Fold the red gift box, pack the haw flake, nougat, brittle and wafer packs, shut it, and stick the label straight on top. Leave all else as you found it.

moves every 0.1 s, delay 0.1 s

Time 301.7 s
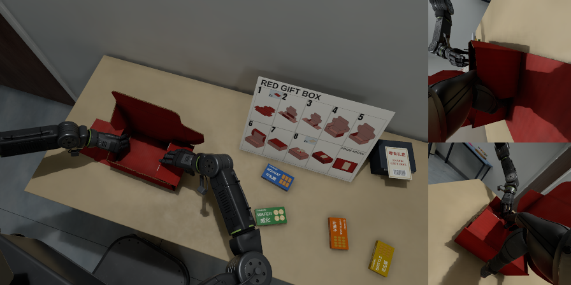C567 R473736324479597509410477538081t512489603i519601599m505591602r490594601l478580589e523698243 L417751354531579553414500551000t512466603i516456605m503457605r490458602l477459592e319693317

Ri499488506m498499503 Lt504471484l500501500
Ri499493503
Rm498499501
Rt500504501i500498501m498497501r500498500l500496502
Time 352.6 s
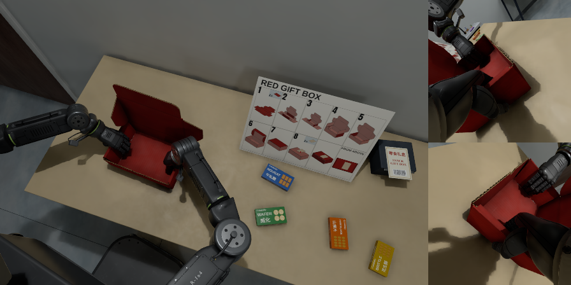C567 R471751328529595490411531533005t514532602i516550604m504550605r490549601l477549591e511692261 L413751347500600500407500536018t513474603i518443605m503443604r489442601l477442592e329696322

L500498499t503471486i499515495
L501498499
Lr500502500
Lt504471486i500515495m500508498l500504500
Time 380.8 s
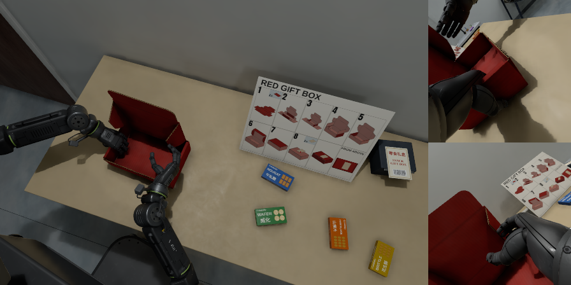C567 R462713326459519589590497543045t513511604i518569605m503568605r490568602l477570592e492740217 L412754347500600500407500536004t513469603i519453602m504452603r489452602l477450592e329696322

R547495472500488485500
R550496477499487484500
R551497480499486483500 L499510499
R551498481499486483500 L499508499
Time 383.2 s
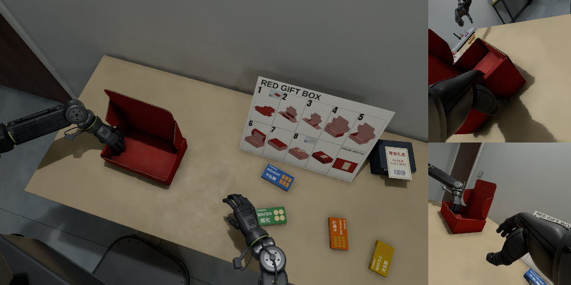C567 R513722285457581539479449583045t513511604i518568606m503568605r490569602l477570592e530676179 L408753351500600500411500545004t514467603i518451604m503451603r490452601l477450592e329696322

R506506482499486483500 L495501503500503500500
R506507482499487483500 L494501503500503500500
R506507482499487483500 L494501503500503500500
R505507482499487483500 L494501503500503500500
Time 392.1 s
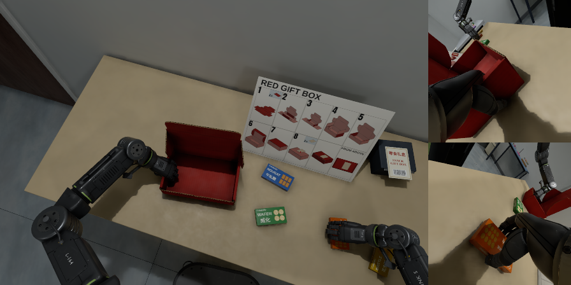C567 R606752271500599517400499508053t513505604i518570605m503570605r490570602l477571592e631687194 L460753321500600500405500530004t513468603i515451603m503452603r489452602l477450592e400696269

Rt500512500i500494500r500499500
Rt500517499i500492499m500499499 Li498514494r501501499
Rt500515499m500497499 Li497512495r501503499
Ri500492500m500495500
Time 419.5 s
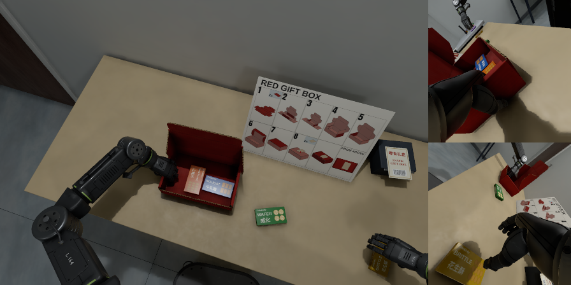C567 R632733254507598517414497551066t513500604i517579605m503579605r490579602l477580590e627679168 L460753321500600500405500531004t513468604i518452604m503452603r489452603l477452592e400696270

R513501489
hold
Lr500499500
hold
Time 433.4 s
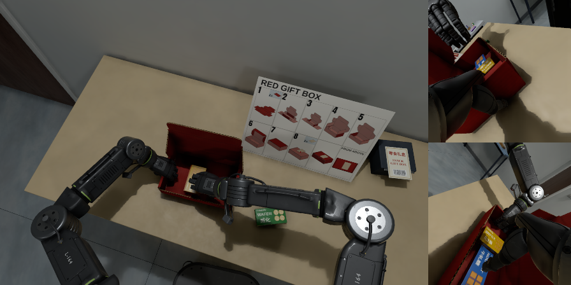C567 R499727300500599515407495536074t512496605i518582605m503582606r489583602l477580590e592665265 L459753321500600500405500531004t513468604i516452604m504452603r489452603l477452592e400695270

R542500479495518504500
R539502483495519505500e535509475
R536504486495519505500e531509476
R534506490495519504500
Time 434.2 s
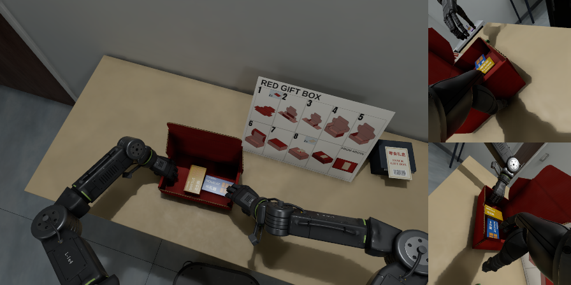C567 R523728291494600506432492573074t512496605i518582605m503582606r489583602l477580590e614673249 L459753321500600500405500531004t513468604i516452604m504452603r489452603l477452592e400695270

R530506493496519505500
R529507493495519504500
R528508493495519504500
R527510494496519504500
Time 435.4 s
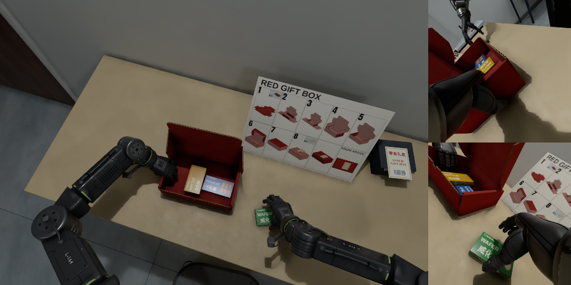C567 R547745286479598500490498599074t512496605i518582605m503582606r489583602l477580590e625686229 L459753321500600500405500531004t513468604i516452604m504452603r490452603l477452592e400695270

R500520498
R500511498
R500505498500500500500
hold
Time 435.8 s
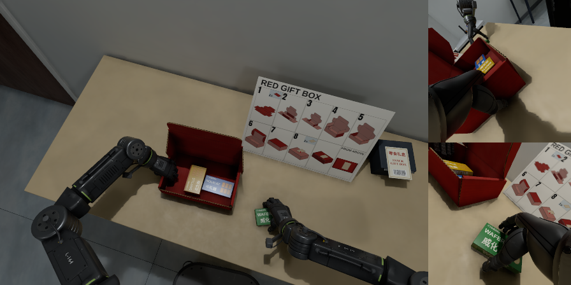C567 R547752286479598500491498600074t512496605i518582605m503582606r489583602l477580590e624689229 L459753321500600500405500531004t513468604i516452604m504452603r490452603l477452592e400695270

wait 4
R500499500
hold
hold
hold
Rt500504500i500496500m500496500r500495500l500495502
Ri500495500l500494502 Lt504470483r499501500
Rt500504500i500495500m500496500r500495500
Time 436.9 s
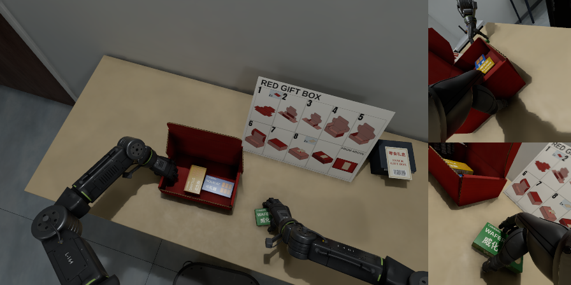C567 R547752286479598500491498600070t513498605i518580605m503580606r489580602l477577591e624689229 L459753321500600500405500531004t513468604i516452604m504452603r490452603l477452592e400695270

Rt500504500i500495500m500496500r500495500l500495500
Rt500504500i500495500m500495500r500495500l500495500 Lr500498501
Rt500504500i500495500r500495500
Rt500504500i500495500m500495500r500495500l500495500
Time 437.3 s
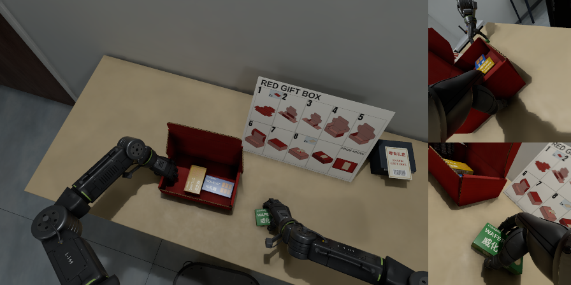C567 R547752286479598500491498600059t513503605i517574605m503575606r489574602l477570592e624689229 L459753321500600500405500531003t513468604i516452604m504452603r489451604l477452592e400695270

Rt500504500i500495500m500495500r500495500l500495500 Lt504471484i501518491m500507497r501503498
Rt500504500i500495500m500495500r500495500l500495500
Rt500499500i501500500m500495500r500495500l500501500 Lt503471484r501505498
Ri500501500m500494500r500495500
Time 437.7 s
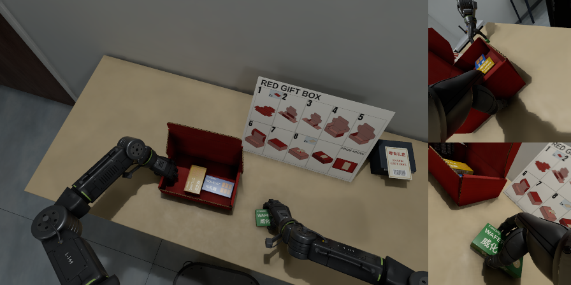C567 R547752286479598500491498600053t513504605i517570605m503569606r489568602l477566592e624689229 L459753321500600500405500531004t513468604i516452604m504452603r489452603l477452592e400695270

Rm500494500r500495500
Rt500506500i500497500m500500499r501500500
Rt500513500i500494500m500501499r501500500
Rt500519499i500492499m500499499r500499500l500499500 Lt504471484i501519491m500508496r500502499
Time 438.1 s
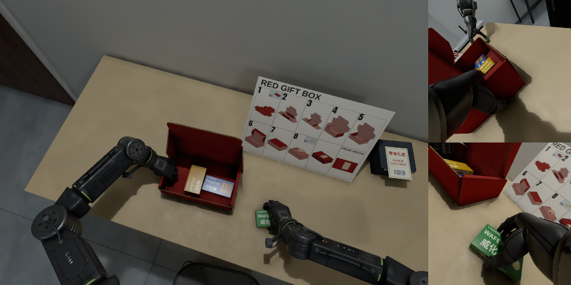C567 R547752286479598500491498600053t513503605i518569605m503567606r489566602l477568592e624689229 L459753321500600500405500531004t512468604i515452604m504452603r489452603l477452592e400695270

Rt500515499r500498500
Rt500515499i500492499m500494499
Li500518491
R500499500
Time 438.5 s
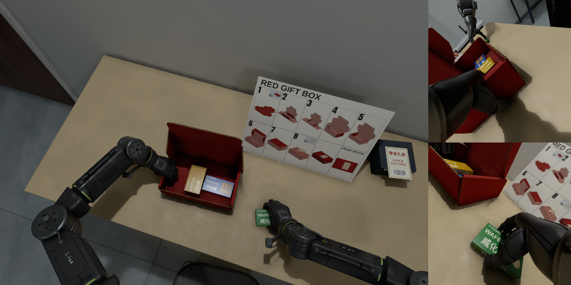C567 R547752286479598500491498600050t514506605i518569605m503568605r489567602l477567592e624689229 L459753321500600500405500531004t513468604i517452604m503452603r489452603l477452592e400695270

R500493499t499514499l500499500e501494503
R500485499e502490502
R500473498e503484501 Li502519490m501507496
R499462499
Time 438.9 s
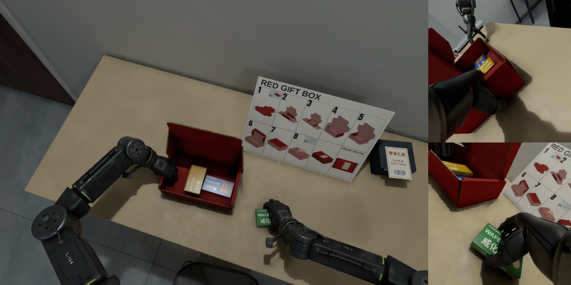C567 R547748286479598500491498600050t513505605i518569605m503568605r489567602l477566592e624686229 L459753321500600500405500531004t512468604i515452604m503452603r489452603l477452592e400696270

R495457501500502500500
R490455503500503500500 Lt504470483i500518491m500508496
R482459506500505500500
R475464509500507500500 Li499517491
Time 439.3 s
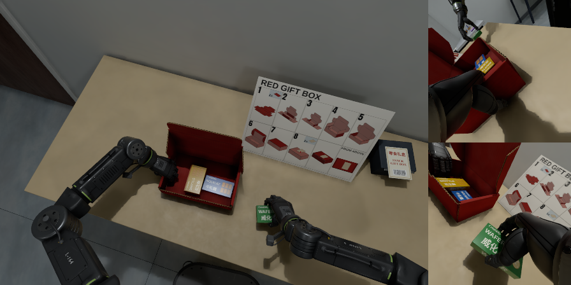C567 R544733287479598501494498600050t513505605i518568605m503568605r489567602l477566592e624680233 L460753321500600500405500531003t513468604i520452604m503452603r489452603l477452592e400696270

R466473509500508500500e476492542 Li497515493m501507497
R460482509500508500500e466491549
R456490509500508500500e461486551
R454496509500507500500e456480550
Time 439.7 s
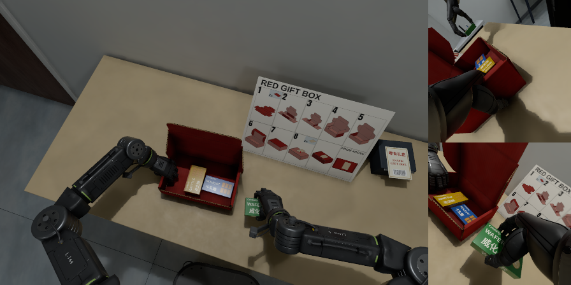C567 R532726290479598502504498600050t513505605i518568605m503568605r489567602l477566592e614677248 L459753321500600500405500531004t514468604i520452604m503452603r489452603l477452592e400696270

R455498510501506500500e451475547
R456499512501506500500e450473541
R457500514501505500500e447471536
R457500517500505500500e447470530
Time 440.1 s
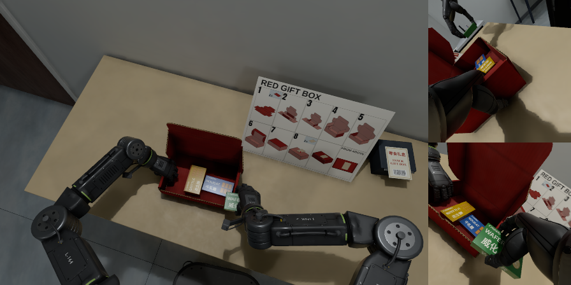C567 R516726295480598504511498599050t513505605i518568605m503568605r489567602l477566592e597669263 L459753321500600500405500531004t514468604i520451604m503452603r489452603l477452592e400696270

R458500519500504500500e445470525
R460501520500504500500e448477520
R466502525501503500500e457489515 Li497517492m500508496r500501500
R474508530501503501500e467503511
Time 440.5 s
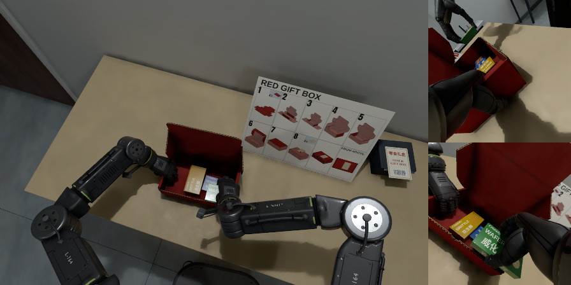C567 R502727302480598505516498599050t513505605i518568605m503568605r489567602l477566592e579660270 L459753321500600500405500531004t514468604i518451604m503452603r489452603l477452592e400695270

R487516532m501496499l500499500 Li498518491
R499523531 Li502521489r500501500
R509527522e503526501
R513529510 Li498518491r500500501
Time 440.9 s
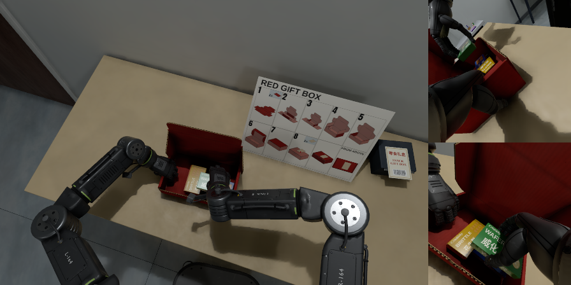C567 R499734313480598505517498598050t513505605i518568605m504568605r489567602l477566592e574665272 L459753321500600500405500531003t514468604i519452604m502452603r489452603l477452592e400696270

R513526501
R509521497 Lr500498500
R506513498
R503506498
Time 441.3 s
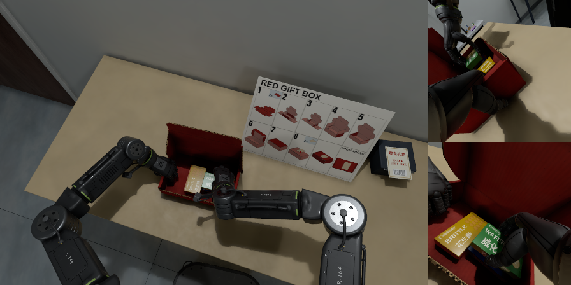C567 R503742313480598506517498598050t513505605i518568605m504568605r489567602l477566592e577672272 L459753321500600500405500531003t514468604i519452604m502452603r489450604l477452592e400696269

Lt501471484i498516492m501506497r501506497
Lr501508497
hold
Li493513494m501507497r501503499
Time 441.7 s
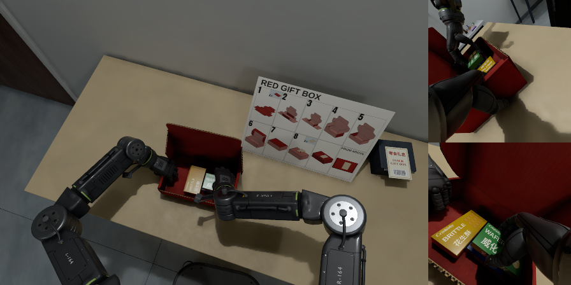C567 R503742313480598506517498598050t513505605i518568605m504568605r489567602l477566592e577672272 L459753321500600500405500530004t515468604i525452604m503452603r489453602l477452592e400696269

R500500499
R500502499 Li493514493r500502499
R499504499 Li495517492r500503499
R499506499
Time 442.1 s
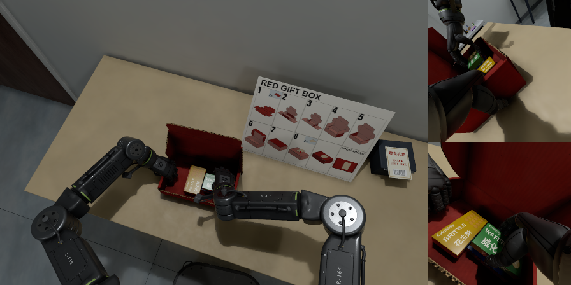C567 R502743313480598506517498598050t513505605i518568605m504568605r489567602l477566592e577673272 L459753321500600500405500531004t513468604i519451604m503452603r489452603l477452592e400696270

R499506498 Li497519491l499500500
R499506498
R500506498
R500506499
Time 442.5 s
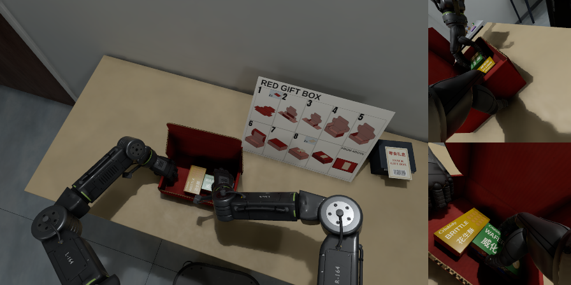C567 R502745313480598506517498598050t513505605i518568605m504568605r489567602l477566592e576674272 L459753321500600500405500531004t513468604i520452604m503452603r489452603l476452592e400696270

R501506499
R501506499t501514499m500496500r500497499l501499500
R501507499
R500507499
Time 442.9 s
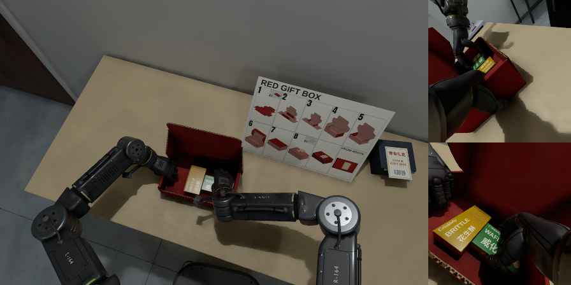C567 R502747313480598506517498598050t514505604i518568605m504568605r489566602l478566592e576676272 L459753321500600500405500531004t513468604i520452604m503452603r489452603l476452592e400696270

R501498499 Lr501502499l501500499
hold
hold
hold
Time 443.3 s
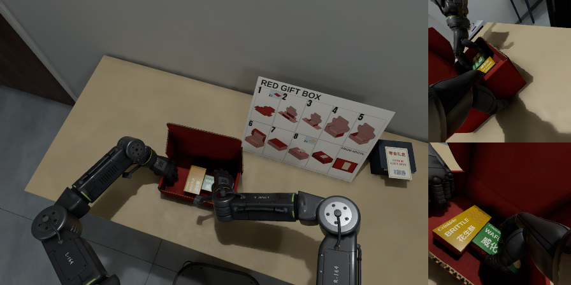C567 R502747313480598506517498598050t514505604i518568605m504568606r489566602l478566592e576676272 L459753321500600500405500531004t513468604i520452604m503452603r490452603l477452591e400696270

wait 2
R500500499t499508500i500496500m500498500r500499500
Rt500501500i500499500m500499500r500499500
Rt500499500i500501500m500501500r500501500l500501500
Rt500499500i500502500m500502500r500502500l500502500
R501499498t500499500i500503500m500503500r500503500l500503500
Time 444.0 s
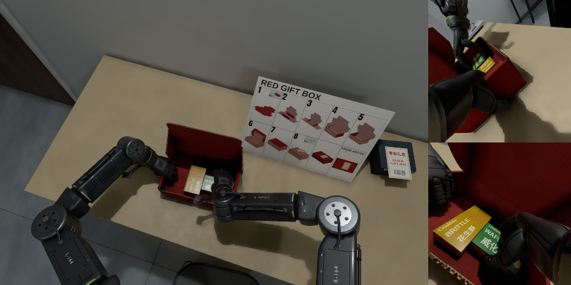C567 R502747313480598506517498598053t514503604i518569605m503568606r489567602l478566592e576676272 L459753321500600500405500531004t513468604i520452604m503452603r490452603l477452591e400696269

Rt500498500i500503500m500503500r500503500l500504500
Rt500493500i500508500m500510500r500511500l500509500 Lt502471484i496519490m501508496r500502500
Rt499494500i500509500m500510499r500512500l500511498
Rt499497500
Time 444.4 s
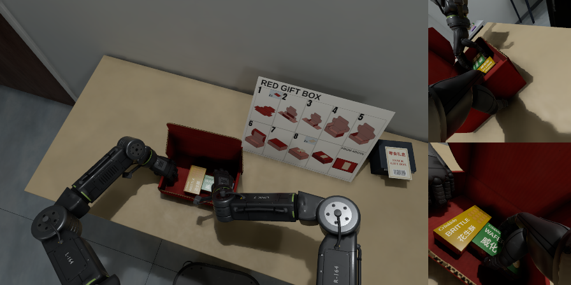C567 R502747313480598506517498598064t514499604i518576605m503575606r489575602l478574592e576676272 L459753321500600500405500531004t513468604i519452604m503452603r490452603l477452591e400696269

Rt499500500l499505498 Li497520489r500501500
Rt499501500m500501500
hold
Rl500500501
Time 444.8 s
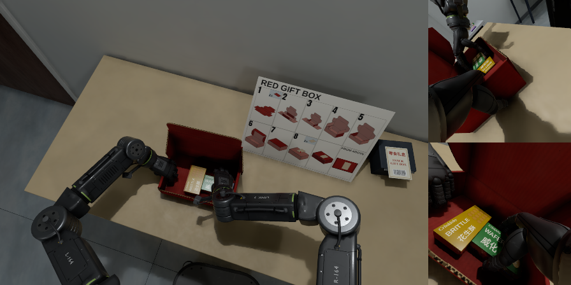C567 R502747313480598506517498598070t513498604i518580605m503581605r489581602l477581589e576676272 L459753321500600500405500531004t513468604i519452604m503452603r489452603l477452591e400696270

Lr499500500
R500500499500501500500l500501500
R500500500500502500500
R499501500500504500500
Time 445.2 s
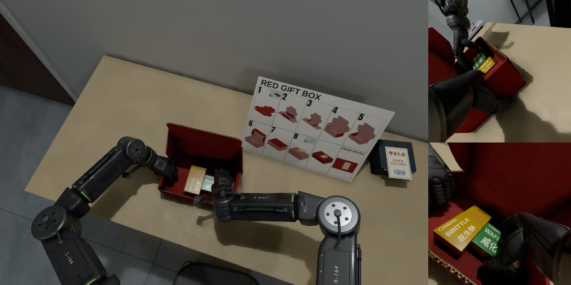C567 R502747313480598506518498598070t513498604i518580605m503581605r489581602l477581590e575676272 L459753321500600500405500531004t513468604i519452604m503452603r489451604l477452591e400696269

R498502500500505500500
R498503499500505500500
R498505499500505500500
R499507499
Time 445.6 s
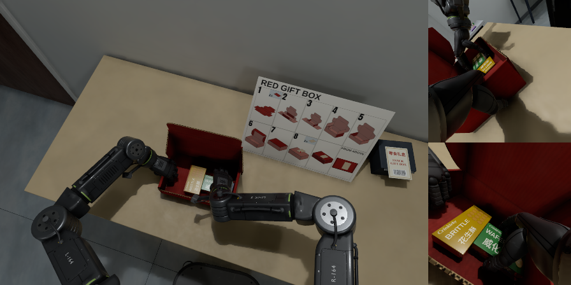C567 R501748313480598507524498597070t513498604i518580605m503581605r489581602l477582589e573678272 L459753321500600500405500531004t513468604i519452604m503452603r488451604l477452591e400696270

R500509499500502500500
R500509499
hold
hold
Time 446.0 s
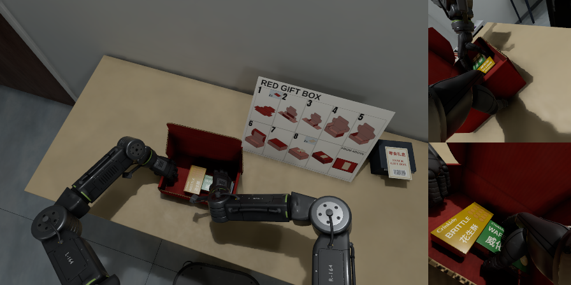C567 R501751313480598507526498597070t513498604i518580605m503581605r489581602l477582589e572680272 L459753321500600500405500531004t513468604i519452604m503452603r488451604l477452591e400696270

R501500499
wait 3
Rt500503500i500497500m500498500r500497500l500498501
Rt500506500i500494500m500495500r500494500l500496502
Rm500495500l500496502
Rt500506500i500494500m500495500r500494500l500496502
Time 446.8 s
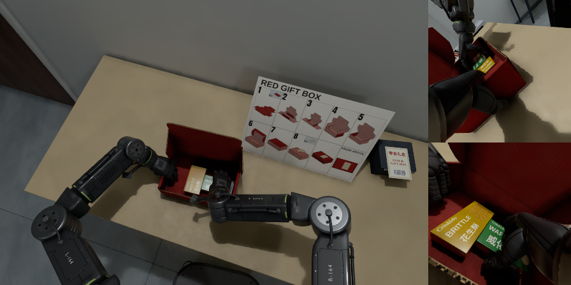C567 R501752313480598507526498597063t513502604i518576605m503578605r489577602l477579590e572680272 L459753321500600500405500531004t513468604i519452604m503452603r488451604l477452591e400696270

Rt500506500i500494500m500495500r500494500l500495501
Rt500505500i500494500m500495500r500494500
Rt499500500i500499500m500495500r500495500l500494500
Rm500495500r500499500l500495500
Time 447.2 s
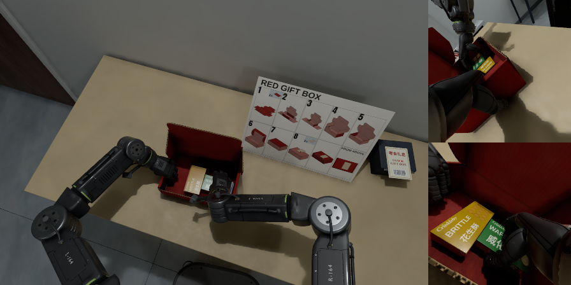C567 R501752313480598507526498597054t513505604i518572605m503572605r489571602l477573592e572680272 L459753321500600500405500531004t513468604i519452604m503452603r488451604l477452591e400696270

Rt500502500i500499500m499500500l500495500
Rt501509500i500496500m500501500
Rt501515500i499493500m500499500r500498500l500499500
Rt501517499i499493500m500497500l500499500
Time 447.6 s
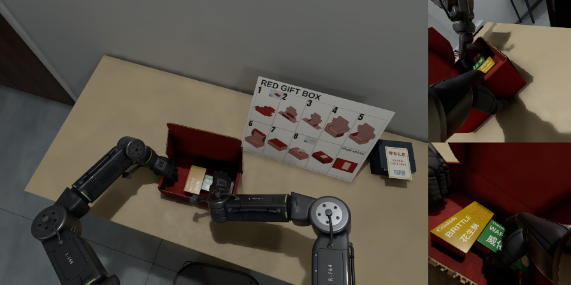C567 R501752313480598507525498597053t513506604i518571605m503571605r489570602l477569592e572680272 L459753321500600500405500531004t513468604i519452604m503452603r488451604l477452591e400696270

Rt500515499
Rt500515499i500492500m500496500l500498500
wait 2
R499499499
R497499500500499500500
R495499500
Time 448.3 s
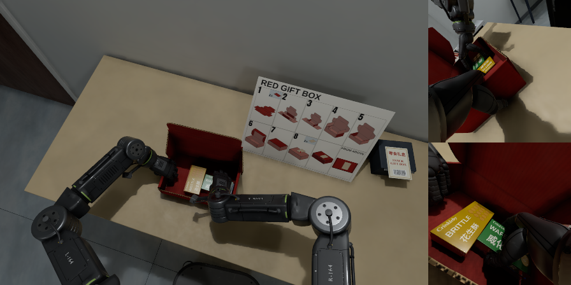C567 R501752313480598507525498597051t513507605i518571606m503571606r489570602l477569591e572680272 L459753321500600500405500531004t513468604i519452604m503452603r488451604l477452591e400696270

R495499501500498500500
R494499501500498500500e493497502
R495499501500498500500
R495499501
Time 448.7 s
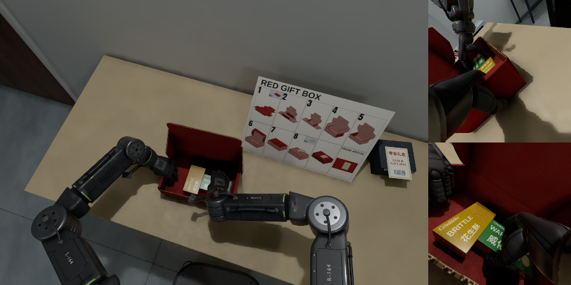C567 R499751314480598506523498597051t513507605i518571606m503571606r489570602l477568591e570680273 L459753321500600500405500531004t513468604i519452604m503452603r488451604l477452591e400697269

R496499500500499500500
R497499500
R498499499500499500500
Rt499515499m500496499l501498500
